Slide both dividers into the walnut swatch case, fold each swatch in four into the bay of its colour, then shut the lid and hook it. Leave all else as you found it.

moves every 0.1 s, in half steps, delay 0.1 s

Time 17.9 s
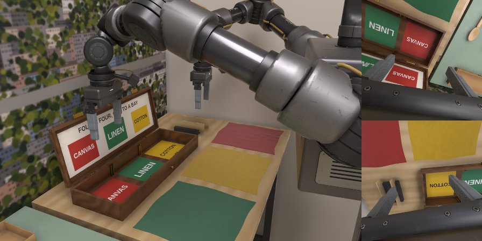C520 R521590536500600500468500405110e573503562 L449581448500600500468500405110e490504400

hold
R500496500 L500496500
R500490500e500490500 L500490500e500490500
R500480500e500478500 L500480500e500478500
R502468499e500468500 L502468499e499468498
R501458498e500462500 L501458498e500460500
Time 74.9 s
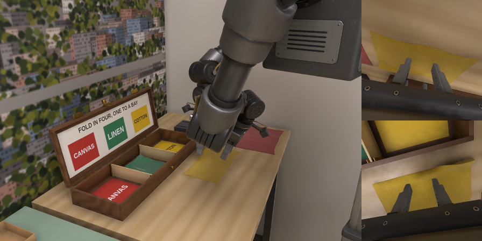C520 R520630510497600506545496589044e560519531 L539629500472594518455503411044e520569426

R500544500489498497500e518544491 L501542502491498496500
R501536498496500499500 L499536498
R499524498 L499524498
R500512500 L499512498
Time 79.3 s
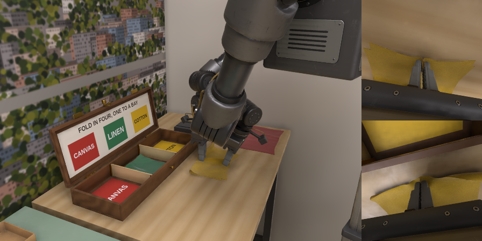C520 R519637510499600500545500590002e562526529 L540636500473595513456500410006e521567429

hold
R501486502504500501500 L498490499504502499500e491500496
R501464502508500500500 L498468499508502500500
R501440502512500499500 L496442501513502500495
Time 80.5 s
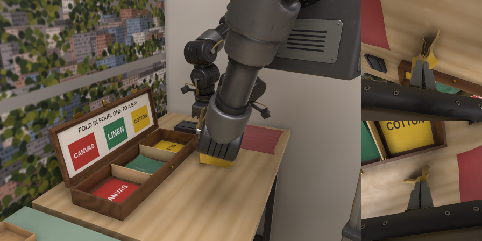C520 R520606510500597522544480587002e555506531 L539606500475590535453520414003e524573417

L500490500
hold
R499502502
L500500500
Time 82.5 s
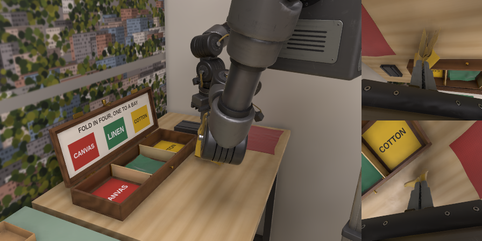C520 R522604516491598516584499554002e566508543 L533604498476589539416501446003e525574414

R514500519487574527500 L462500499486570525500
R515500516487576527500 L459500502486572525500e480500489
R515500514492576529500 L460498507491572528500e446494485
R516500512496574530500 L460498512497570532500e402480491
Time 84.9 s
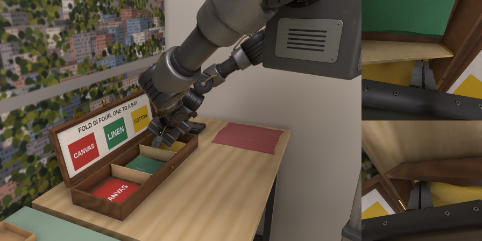C520 R482633544448585510575551458002e567536527 L472632524461584537421449534007e490546439

R496502499
hold
hold
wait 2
R492500502500500500500 L493500504
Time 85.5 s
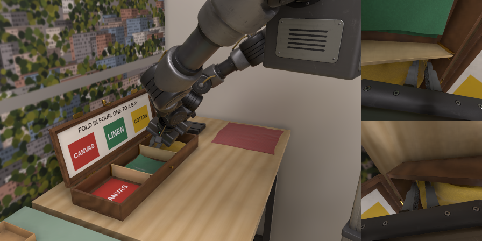C520 R481633544448585511575551459016e567536526 L472632524460584537421448534015e491546439

R487492506 L487490506
R492466502 L492462502
R504436499 L508432491
R532420497e565460602 L529418473
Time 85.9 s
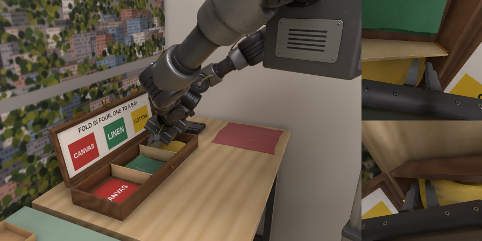C520 R480629544448585511575551458016e569533532 L470628525461585536421449534016e486545437

R558420493500500500540 L548418451500500500514e459508445
R584430494499498496540 L552430429501500498500
R594446493497498490540 L546442414504498493500
R607472494492498481540 L531460399508498485500
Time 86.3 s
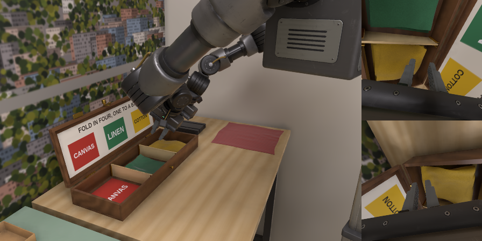C520 R493614543449586511576550459027e585525550 L479612514462585537420450534030e479549423

R610488493490498472540 L518472391508498479500
R615504493490498465540 L510480385510496476500e488532387
R620510496491498463540 L512482384510496476500e483520384
R622518498494500464533 L512484384510496476500
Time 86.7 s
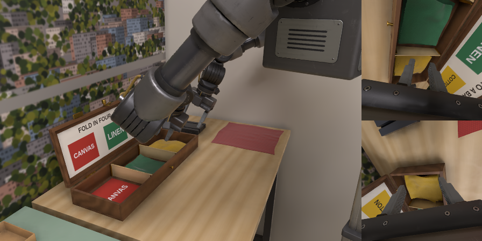C520 R515612542466594505584533457085e593521557 L483606492473586543413459529030e477556400

R622522496498500465500e521488515 L514484383510498476500
R619528494503500468500 L514484383508498477500
R615530495509500468500 L514486383506496477500
R613532496512502471500 L512486384504496478500
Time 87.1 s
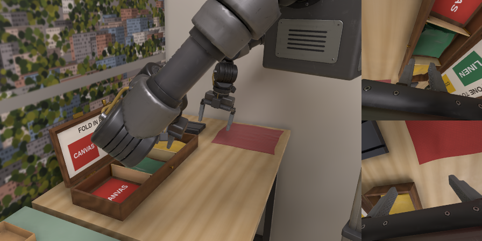C520 R539616542488599506589513457110e598521559 L486603469486587548407472525030e473554374

R610534497515502473500 L514488383504496478500
R597532497514500477500 L514488383503496480500
R578526496513500482500 L516490383501494483500
R548514499 L514492383502494485500
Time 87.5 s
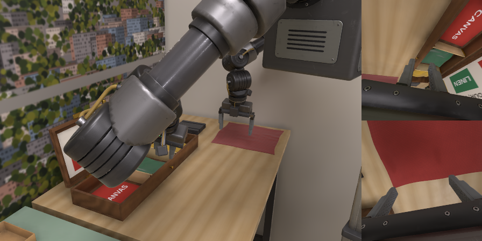C520 R559623541505599515590502457110e601524558 L489600445497587550404484521030e473544347

R516506499503500495500 L513494382500494485500
L513492382500494485500
L512492386500494485500
L511494403500496487500
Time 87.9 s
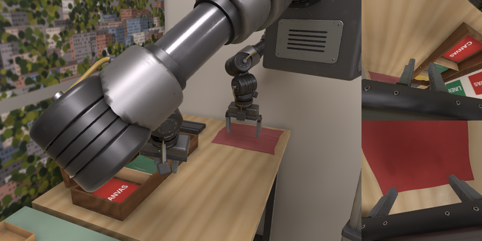C520 R563624541508598518590500457110e601525558 L492599421503587549402494516030e476524323

L509494422500496492500
L505496455
L503498482499500498500
hold
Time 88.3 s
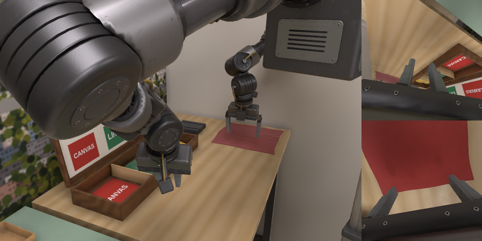C520 R563624541508598518590500457110e601525558 L493598408507587549401499514030e475510317

hold
hold
hold
R500522500496500501500 L500500500
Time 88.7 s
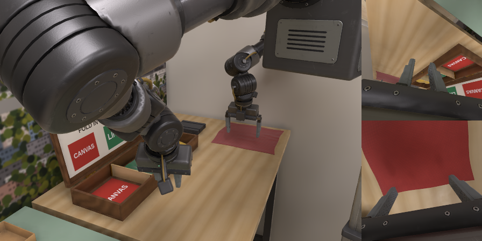C520 R563624541508598518590500457110e601525558 L493598408507587549401500515030e475510317

R501546502492498502500
R501556502493498504500
R500548500495498504500
R500536500
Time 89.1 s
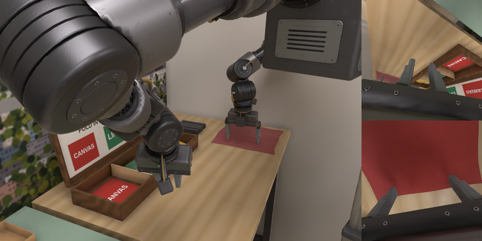C520 R563634541506599513591500458110e603530556 L493598408507587549401500515030e475510317

R498526494
R488516474497500503500e489508491
R479508450495500504500
R468508428492500502500
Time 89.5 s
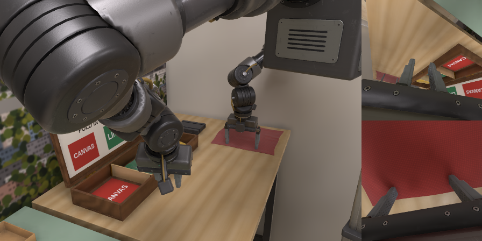C520 R561637537505599511591500458110e601532554 L493598408507587549401500515030e475510317

R463508415490500503500
R460508407491500505500
R460508407491500505500
R460508405491500505500
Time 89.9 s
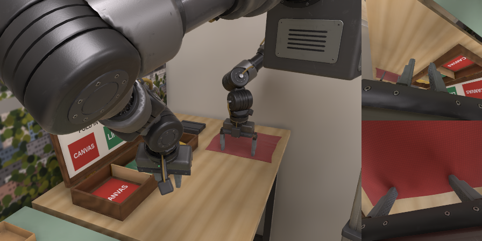C520 R553637520503600506591500458110e594536548 L493598408507587549401500515030e475510317

R460506407491500505500
R460506407491500505500e457520459
R461506409491500505500
R460506407491500505500
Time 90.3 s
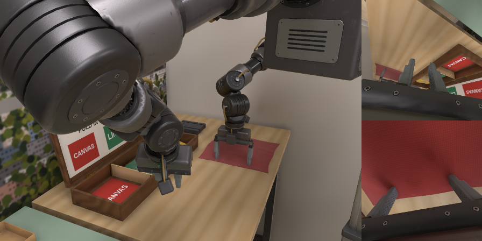C520 R545637502500600500591500458110e585540540 L493598408507587549401500515030e475510317

R461506409493500504500
R460506407491500505500
R460506407491500505500
R461506409491500505500
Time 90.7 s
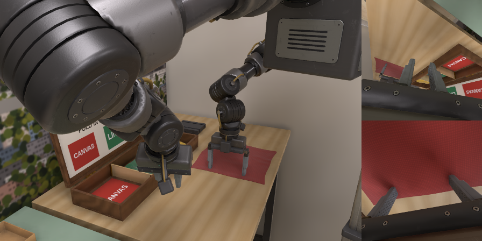C520 R538637484497600494591500458110e578544530 L493598408507587549401500515030e475510317

R458506408491500505500
R460506407491502505500
R461506409491500505500e469512443
R466506420491500505500e473508450
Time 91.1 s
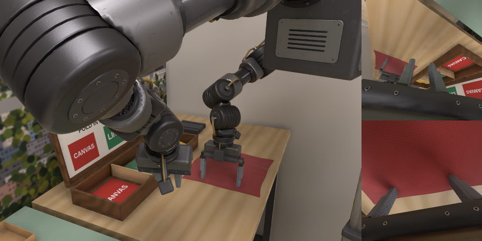C520 R530637466495599489591500458110e571547518 L493598408507587549401500515030e475510317

R474506439493500504500
R485506463
hold
R499506496498500501500
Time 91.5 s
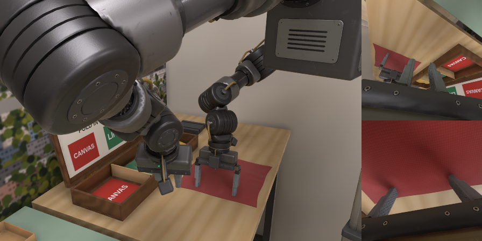C520 R526637458494599486591500458110e568547513 L493598408507587549401500515030e475510317

hold
hold
R500482500501502504500
R502458501502506506490 L501502504500500500508
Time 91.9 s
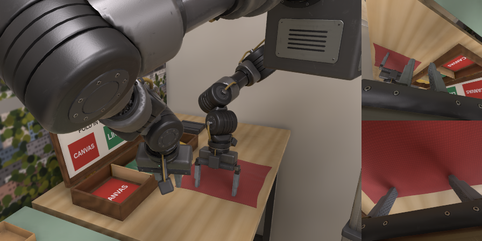C520 R526636458493599486591501458110e568547513 L493598408507587549401500515030e475510317

R510436512505510509460 L517510524499504502500
R522434525505510511460 L537518549498510507500
R543454548506512513460 L555524574497516511500
R562478569506512513460 L563530586496518514500
